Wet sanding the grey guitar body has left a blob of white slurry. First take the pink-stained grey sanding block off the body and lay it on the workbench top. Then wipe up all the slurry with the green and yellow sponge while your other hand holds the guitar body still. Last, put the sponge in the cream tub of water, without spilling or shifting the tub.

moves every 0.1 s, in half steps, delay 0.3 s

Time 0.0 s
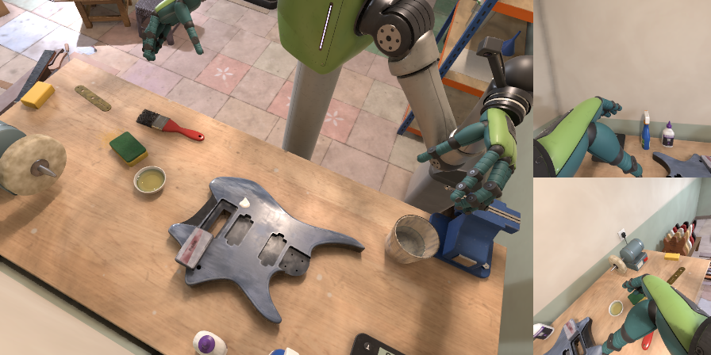C560 R456619395511558419401514497096t515488623i521606624m504606625r487607622l472604602e421620491 L577604312432565467498544590096t515512623i521394624m504394625r487393622l472396602e632665367

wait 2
Li501500500r500511501l500502501
Li502500500m501500500r500542494l502524507
Li502500500m502500500r502563467l506554496
Lr503550448l507561468
Lr502523457l505538455
Ll501511465
Ll500500486
Lr500500498l501500497
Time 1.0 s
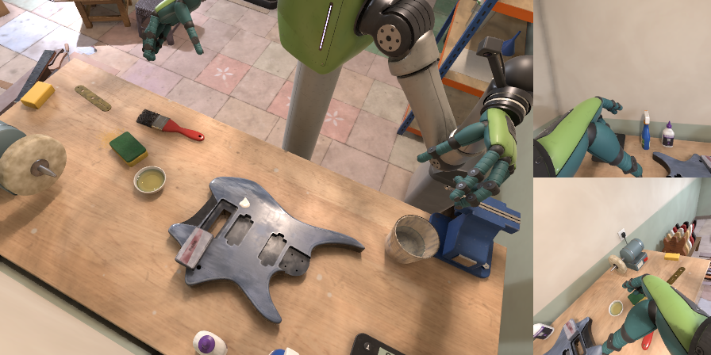C560 R456619395511558419401514497096t515488623i521606624m504606625r487607622l472604602e421620491 L577604312432565467498544590096t515512623i523394624m506394625r490460580l478459586e632665367

R503502490502496502500m500499500r500499500 Lr500500498l501500498
R506506474502490506500 Lr500500498
R514514451503480514500t500504501i500498501r500498500l500498501 Lr500500498
R520520427506470521500t500514503i500493502m500497500r500497500l500497502 Ll500500499
R523524411506464525500t500504501i500499500m500499500l500498501e505502454 Ll500499499
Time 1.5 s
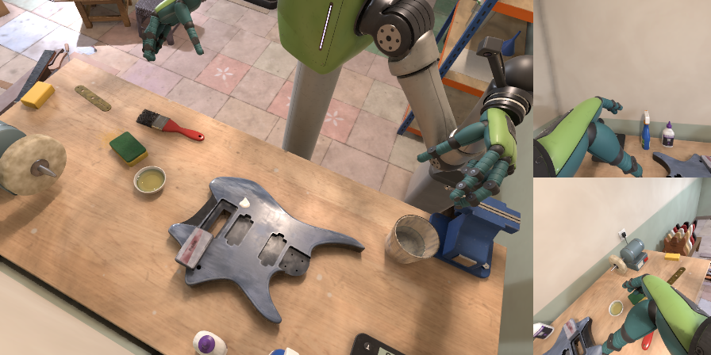C560 R456620394511559420401514496096t515488623i521606624m504606625r487606622l472604602e421620490 L577604312432565467498544590096t515512623i523394624m506394625r490461569l479462562e632665367

R525526406506460527500i500499500r500499500l500502499 Lr500499499
R525526408506460529500t500497499i499500500m500499500r500498500l500499501 Ll500499499
R525528410506462531500i500498500m500499500r500499500l500501499 Lr500499499
R524532416506462533500t500501500r500498500l500497501e512494451
R524534420503462534500t500499500m500497500r500499500e511490455
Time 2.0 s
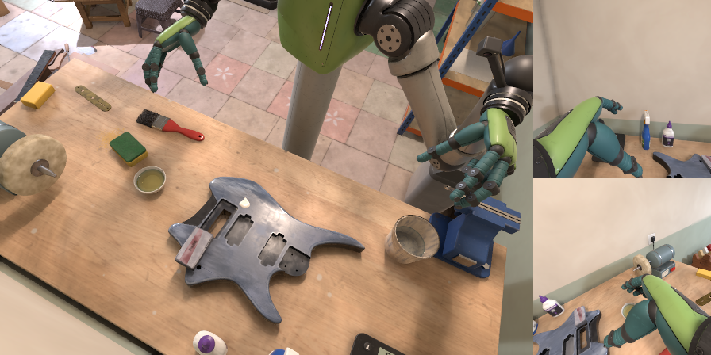C560 R462626375521566428405496468094t515495625i521602625m504604625r488603622l472602603e423621479 L577604312432565467498544590096t515512623i523394624m506394625r490461567l479461560e632665367

R522534425503464536500l501497502
R521534431503466536500
R519534437501468536500
R517536441501466538500l500501500e515488463
R516534445501468538500e515484465
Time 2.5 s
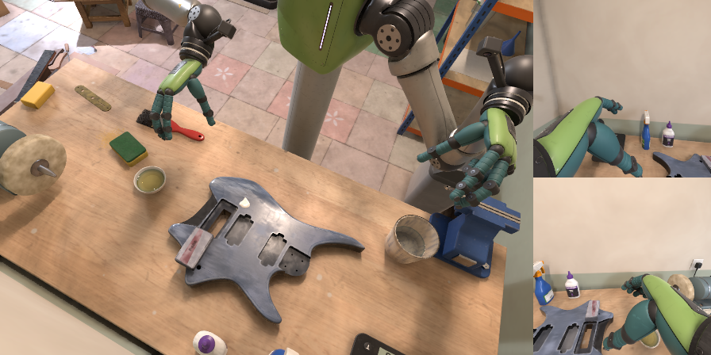C560 R469636351521578441431469434093t515493624i521600625m504601625r488601622l472600605e427620464 L577604312432565467498544590096t515512623i523394624m506394625r490460566l479461560e632665367

R514534447499468540500e515486465
R514534451499468540500e515486467
R511534455499470540500e517484467
R509532459499470540500
R509532463499470540500t500501500
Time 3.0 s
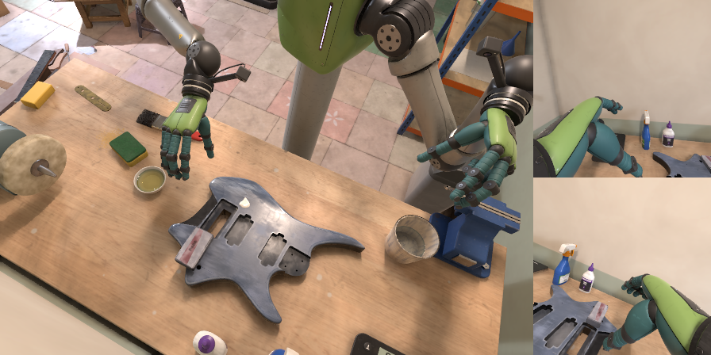C560 R473645337510584447466453419093t515493624i521600625m504601625r488601622l473599605e430617455 L577604312432565467498544590096t515512623i523394624m506394625r490460566l479461560e632665367

R507530464499470540500
R507528466499470540500i500499500l499501500
R504526468497470540500m500499500r500499500
R502526470497470540500t500501500i500498500
R502522474499472540500t500503500i500498500r500498500
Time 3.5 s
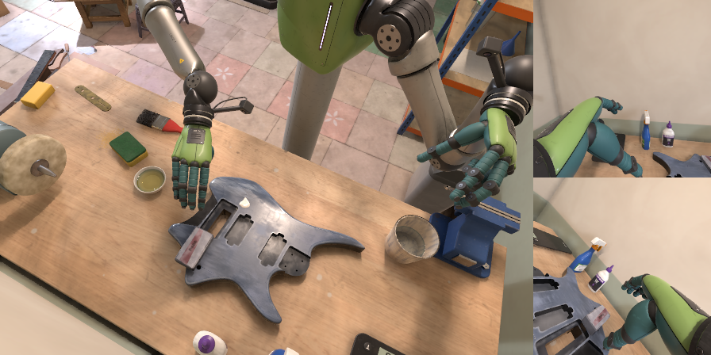C560 R475655326492585447511448415092t515494624i521600625m504601625r488601622l473599605e435612446 L577604312432565467498544590096t515512623i523394624m506394625r490460566l479461560e632665367

R502520474499472540500t500501500r500499500l500501499
R500520476497470540500t500502500i500498500m500499500r500498500l500499501
R498520478497470540500t499500500r500499500l500501499
R496516478499470540500t500501500r500497500l500500501
R498516478499470540500t500507501i500496501m500498500r500497500l500497502
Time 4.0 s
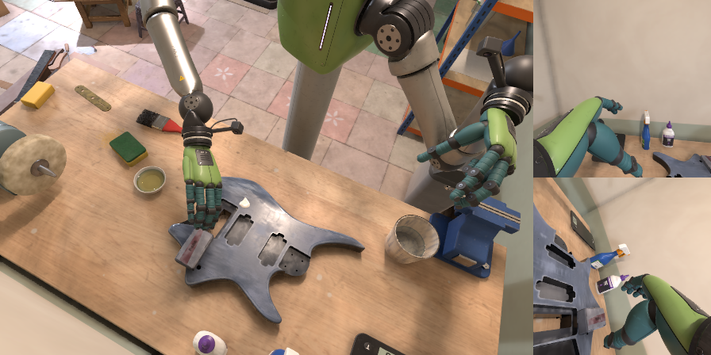C560 R475661318476578442552460425088t515496624i521597625m504600625r488599622l472599605e442606437 L577604312432565467498544590096t515512623i523394624m506394625r490460566l479461560e632665367

R495516482497472538500t500502500i500499500m500497500
R495516484497474536500t500506500i500496500m500498500r500498500
R497512484498478532500t500513500i500492500m500496500
R499508488498484522500t500502500i500499500m500498500
R498504494501490512500t500495499i500504500
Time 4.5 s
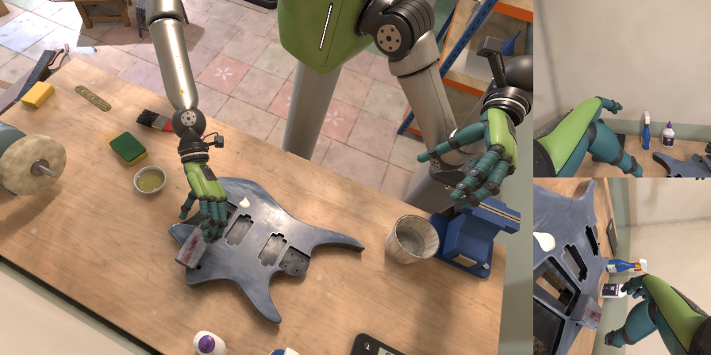C560 R473666311467565432583485446080t515500625i521594626m504597625r488596622l472597606e449601430 L577604312432565467498544590096t515512623i523394624m506394625r490460566l479461560e632665367

hold
hold
R498500500t500498500
Ri500499500m500499500l500499500
R498508500
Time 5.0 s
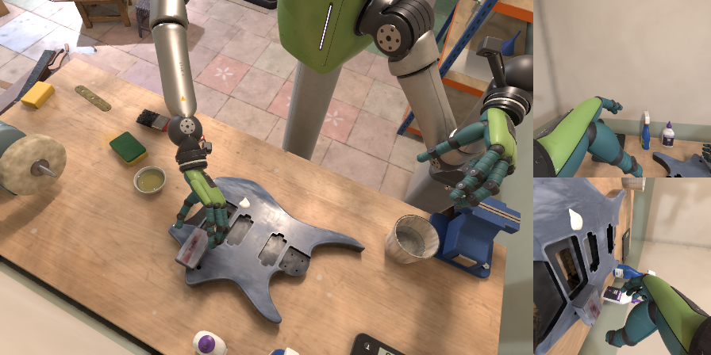C560 R473668309466559427591500458078t515501624i521594626m504595625r488595622l472596607e453600427 L577604312432565467498544590096t515512623i523394624m506394625r490460566l479461560e632665367

R496520500498500500500t500501500i500500499r500499500l500499501
R494536498t500504500i500499500r500498500
R492550497t500501500r500499500l501497502e496558502
R494550496t500502500i500497500r500496500e498562502
R492544497t500510501i500493501m500496500r500494500l500495502
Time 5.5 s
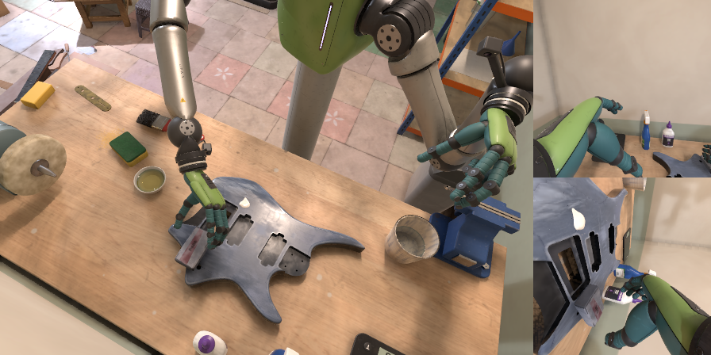C560 R472670309466559426591500458079t515500624i521593625m504594625r488595622l472595607e452603427 L577604312432565467498544590096t515512623i523394624m506394625r490460566l479461560e632665367

R496534496t500503500i500498500m500497500r500498500l500498501
R498528496t500502500i500497500m500495500r500498500
R500520498t500509500i500495500m500497500
R500508500t501524498i500487500m500494500
Rt500503500i500498500m500498500
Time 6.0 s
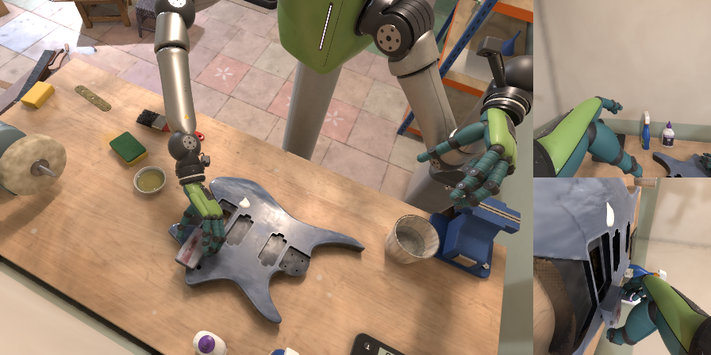C560 R470682308466559427591500458068t515507625i521588626m504591625r488589621l472590609e453616427 L577604312432565467498544590096t515512623i523394624m506394625r490460566l479461560e632665367

Ri500500499
Rt500494500m500495500r500494500l500495500
Rm500489500r500488500l500489500
Rt500499500m500488500r500488500
Rt500501500i500499501m500501500r500494500
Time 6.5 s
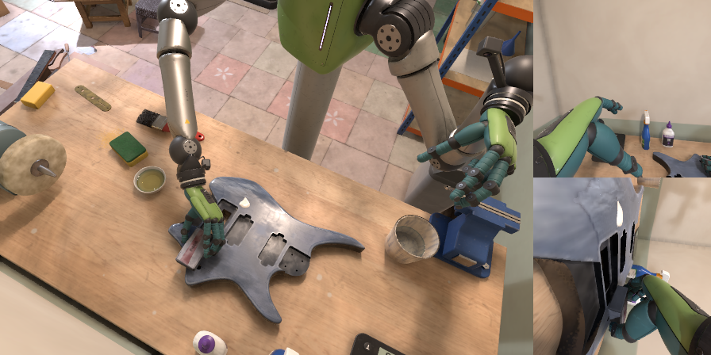C560 R471684307466559426591500458056t515514625i521583625m504586625r488588621l473590609e453619427 L577604312432565467498544590096t515512623i523394624m506394625r490460566l479461560e632665367

Rt501520497i500489500m500499499
Rt503537491i500480498m500495498
Rt504543485i499476495m500488497
Rt503539486m500487496
Rt504541485i499472493m500483496r500496500l500496500
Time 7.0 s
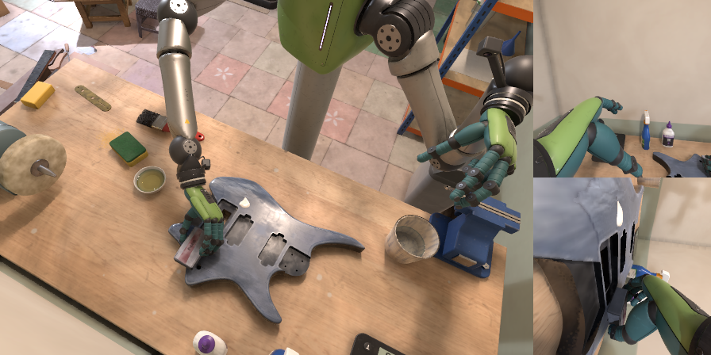C560 R470684307466559426591500458050t515515624i521580625m504580625r488576622l473579609e453619427 L577604312432565467498544590096t515512623i523394624m506394625r490460566l479461560e632665367

hold
hold
Rt503541484
hold
R500490500
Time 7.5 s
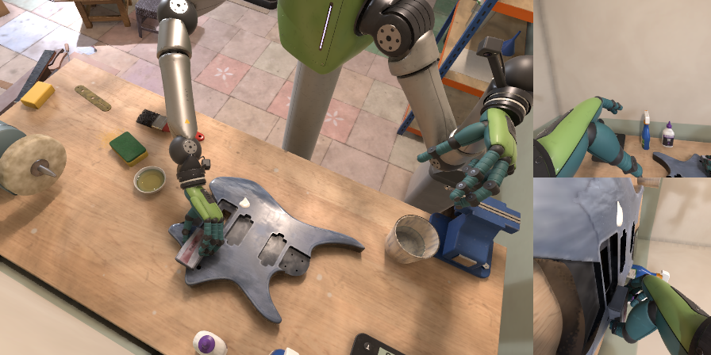C560 R471684307466559426591500458046t516519624i520580625m503580625r488574622l473576609e453619427 L577604312432565467498544590096t515512623i523394624m506394625r490460566l479461560e632665367

R500472500
R500448506
R499428514
R497434540500502498500
R494460574500506500500
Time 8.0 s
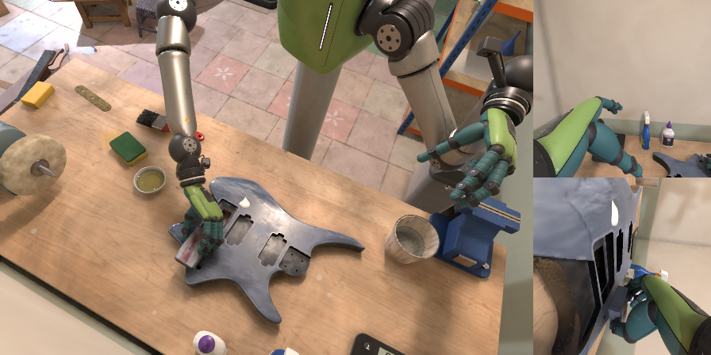C560 R470682307466559426591500458046t516519624i520580625m503580625r488573622l473575609e453616427 L577604312432565467498544590096t515512623i523394624m506394625r490460566l479461560e632665367

R491484596500508500500
R490496602500508500500e453448563
R490502602502508500500e461454559
R490502604502508500500e463460561
R490502602500510500500e467468564
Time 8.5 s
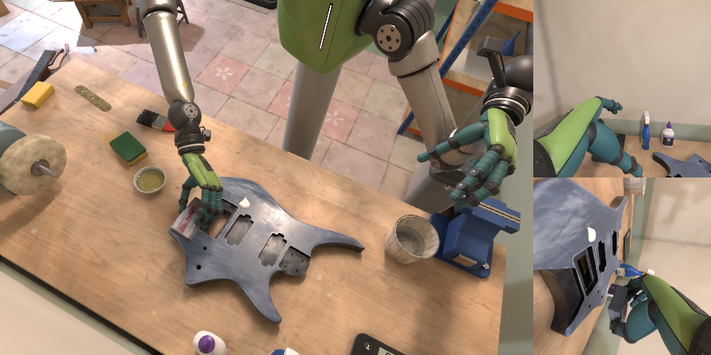C560 R469669322463558428589500454046t516519624i520580625m503580625r488573622l473575609e443598437 L577604312432565467498544590096t515512623i523394624m506394625r490460566l479461560e632665367

R488502601500510500500
R488510599502508500500
R489524597502508500500
R492550576502506502500t502541485e475530540
R495578546500504500500e481562517
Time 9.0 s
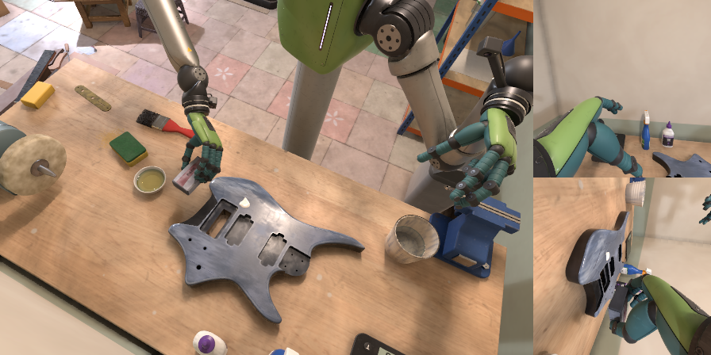C560 R466669354457559432584499446046t516519624i520580625m503580625r488573622l473575609e431588459 L577604312432565467498544590096t515512623i523394624m506394625r490460566l479461560e632665367

R496590520500502500500e485586507
R498586506
R498568500
R500548500t503539486i500474494m501484496
R500526500t501520496i500487499m501492499
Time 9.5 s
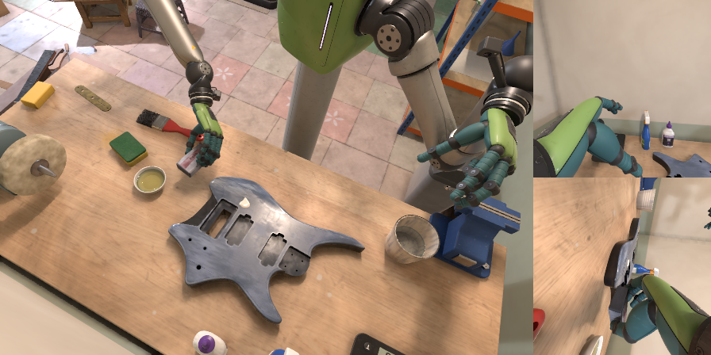C560 R465686368454559433582499443046t514519624i520580625m503580625r488573622l473575609e426605465 L577604312432565467498544590096t515512623i523394624m506394625r490460566l479461560e632665367

R500512500t500499500i499500500m499500500
Ri500501500m500501500r500501500l500501500
Rt500499500i500502500m500502500r500502500l500502500
Rt500499500i500502500m500502500r500503500l500503500
Rt500498500i500503500m500503500r500504500l500504500
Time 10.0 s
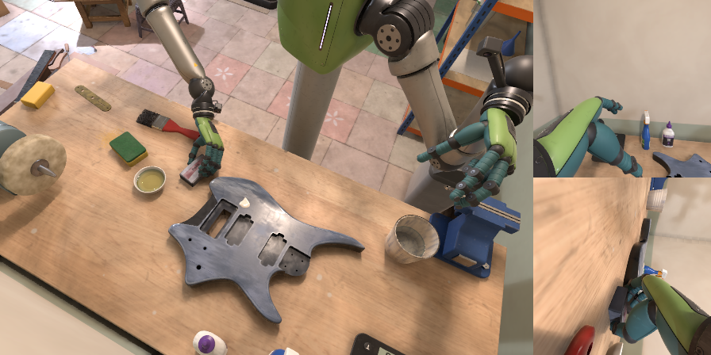C560 R464695368454559433582500443048t514518624i520580626m504580626r488573622l473575609e426612465 L577604312432565467498544590096t515512623i523394624m506394625r490460566l479461560e632665367

Rt500488500i500508500m500508500r500511500l500511500
Rt501489500i501508500r500512500l500511500
Rt501493500i501504500m500504500
Rt500499500i501499500m500499500
Rt500501500i500497500m500497500l500501500
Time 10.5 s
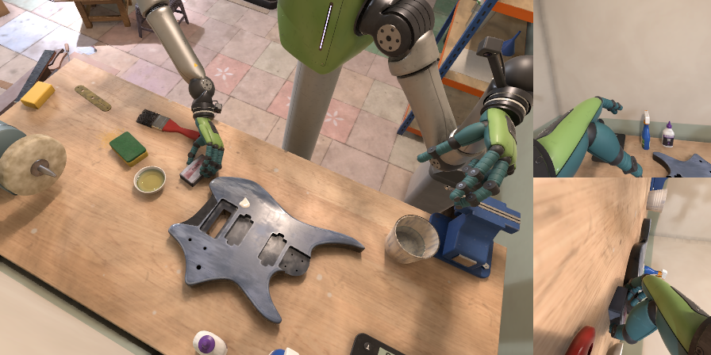C560 R465695368454559433582500443058t514513625i520585626m503585626r488579622l472581609e426612465 L577604312432565467498544590096t515512623i523394624m506394625r490460566l479461560e632665367

Ri500497500
hold
hold
R498498500 L498502500
R500486500 L484510495504502502500
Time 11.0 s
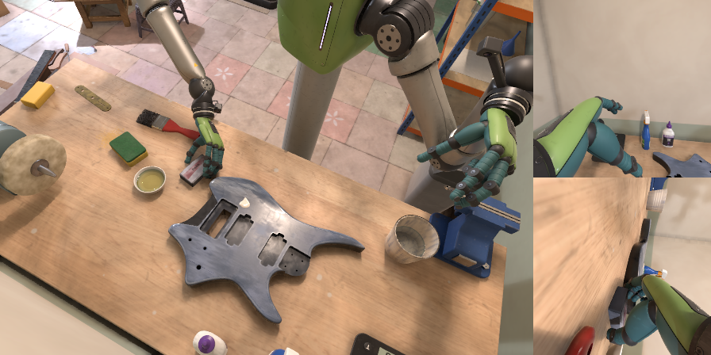C560 R465695368454559433582500443066t515506625i521588626m504587626r488587622l472590609e426612465 L577604312432565467498544590096t515512623i523394624m506394625r490460566l479461560e632665367

R500470500 L469518488510504505500i500501501
R500448502 L448532478515508509500t500498501m500501500
R497434510e499434510 L428544470519512511500i500502501m500503500
R491442537500496500500 L416550468523512512500t500492502i500505501m500504500r500500499l500500499
R483460565500494500500 L412552469525512512500t500498501i501501500r500500499l501500500
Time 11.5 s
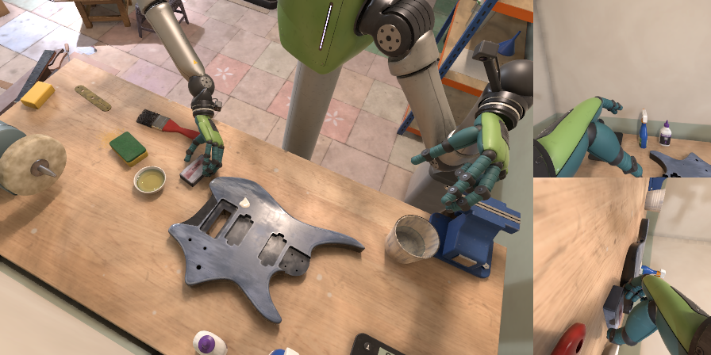C560 R465692368454559433582500443066t515506625i521587626m504587626r488587622l472590609e426609465 L574606311430565470498540591096t515512623i523394624m506394625r490460566l479461560e632666367

R476478580500492500500 L410550475523512512500r501500500
R473490586500492500500 L407550477521512510500r500500501
R473494590500492502500 L403548485521514510500
R473496590500490502500e499506618 L400546492519514508500t500499500i500501500m500501500
R476498582500490500500e507510615 L402542501516512505500
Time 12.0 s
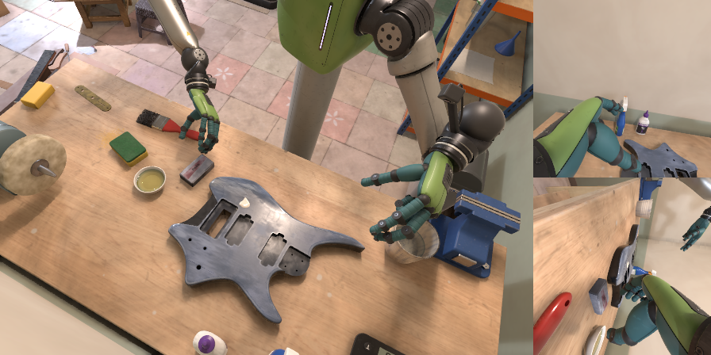C560 R461679381457559432584499446065t515507625i521587626m504587626r488587622l472590609e422598481 L551619304421561492506520598094t515508624i524399625m506398625r490460566l479461559e627667364

R476498574502492500500e514516609 L401542507516512503500
R482498555 L401538512514512501500
R489498535500498500500 L401536514512512499500
R495500518500498500500 L400534518512514499500
R498500506 L402532525510514499500
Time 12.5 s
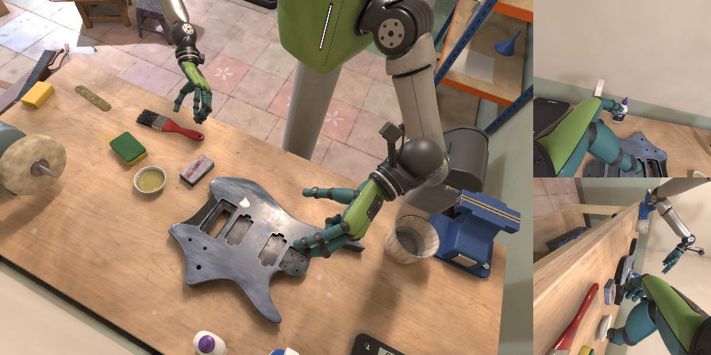C560 R455678404462559428588500453065t515507625i521587626m504587626r488587622l472590609e423601513 L523632303418556513519503598093t515507624i524399625m506399625r490460567l479461560e617667357

L401534531510512499500e425514490
L403534535508512497500e424514496
L407532539504514494500
L406530543504514494500
L408530547502512494500
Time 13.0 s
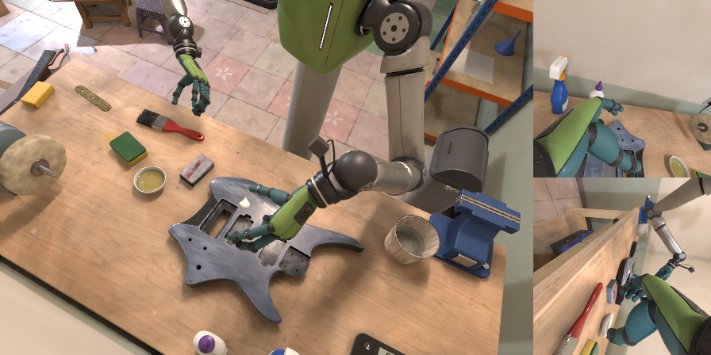C560 R454678409463559428589500455065t515507625i521587626m504587626r488587622l472590609e425602521 L496641310422555530531493595093t515507624i524399625m506399625r490460567l479461560e600669352

L410530551500512494500
L411528557499514492500
L415528560499514492500
L417528562497512490500
L417530564495512490500
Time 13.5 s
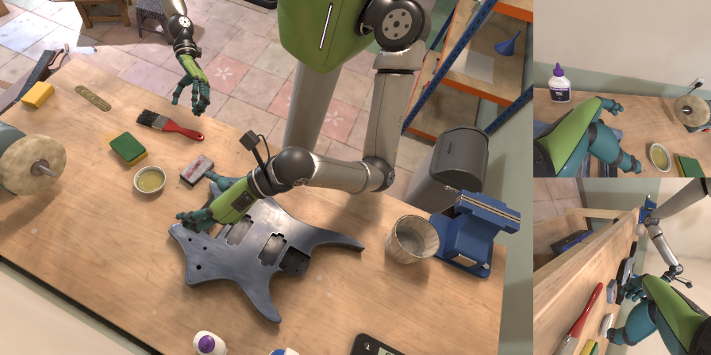C560 R454678409463559428589500454065t515507625i521587626m504587626r488587622l472590609e424602520 L470650323430558541542488590093t515507624i524399625m506399625r490460567l479461560e580670352

L419532566493514489500
L423534566489514489500
L425536568487512489500
L426540573485512489500e445482512
L430542573481514489500e455464491
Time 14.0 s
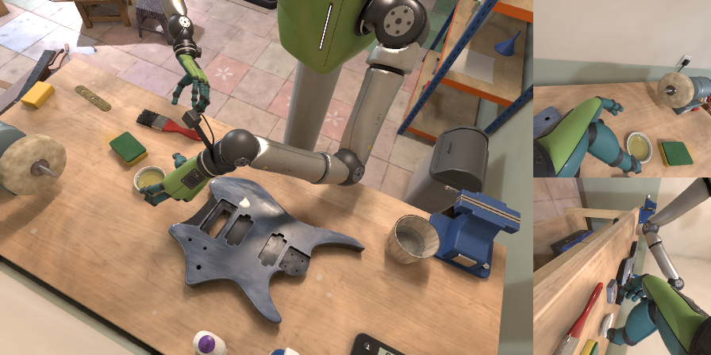C560 R454678409463559428589500454065t515507625i521587626m504587626r488587622l472590609e424602520 L446659342443568547553487583093t515507624i524399625m506399625r490460567l479461560e557669357

L434544573477514488500e452462492
L440546572475514486500e445474514
L445544570477514486500e441484532
L456534555483510491500e454490531
L471522536488506495500
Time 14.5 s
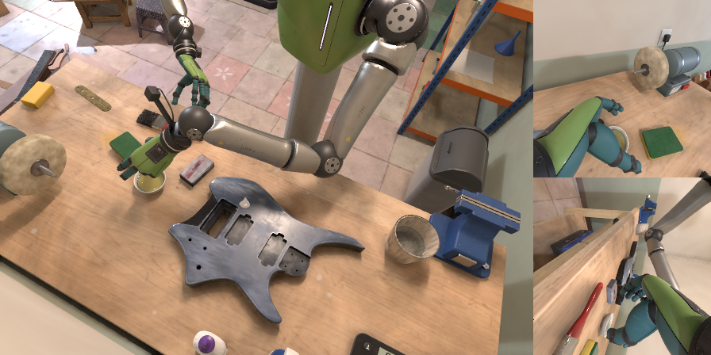C560 R454678409463559428589500454065t515507625i521587626m504587626r488587622l472590609e424602520 L427671362457581540563495578093t515507624i524399625m506399625r490460567l479461560e542662359

L487512517
hold
L500500500500500500500
hold
L500502500t500499500m500501500
